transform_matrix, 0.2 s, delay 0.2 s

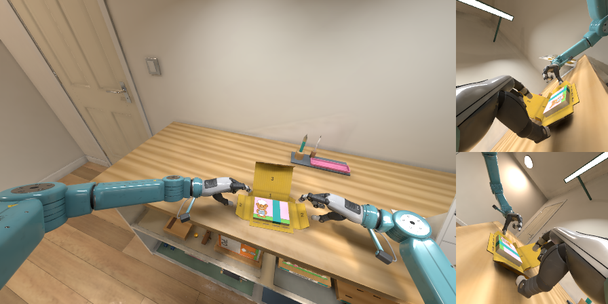R 494 -180 44, 23 65 -72, 23 68 69, 41, tips 16 8 119, 15 85 119, 6 43 74. L 487 48 54, 25 -65 -72, -26 67 -69, 48, tips 15 -4 124, 15 -89 125, 6 -43 74. Base. Head 12 38. Camera 160 18 507, 77 16 -62, 21 -98 0
right matrix: -0.946 0.233 0.225 0.494 0.324 0.683 0.655 -0.180 -0.001 0.693 -0.721 0.044; gripper: 0.041; thumb: 0.016 0.008 0.119; index: 0.015 0.085 0.119; middle: 0.006 0.043 0.074
left matrix: -0.934 -0.258 0.247 0.487 -0.357 0.672 -0.648 0.048 0.002 -0.694 -0.720 0.054; gripper: 0.048; thumb: 0.015 -0.004 0.124; index: 0.015 -0.089 0.125; middle: 0.006 -0.043 0.074
base: 0.000 0.000 0.000
head: 0.210 0.664

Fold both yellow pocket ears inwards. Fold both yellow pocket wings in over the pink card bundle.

right matrix: -0.946 0.233 0.225 0.494 0.324 0.682 0.656 -0.179 0.000 0.693 -0.721 0.038; thumb: 0.015 0.009 0.117; index: 0.015 0.085 0.118; middle: 0.006 0.043 0.075
left matrix: -0.933 -0.260 0.248 0.488 -0.360 0.672 -0.647 0.046 0.002 -0.693 -0.721 0.039; gripper: 0.036; thumb: 0.016 -0.016 0.121; index: 0.016 -0.078 0.122; middle: 0.006 -0.044 0.073
head: 0.208 0.665
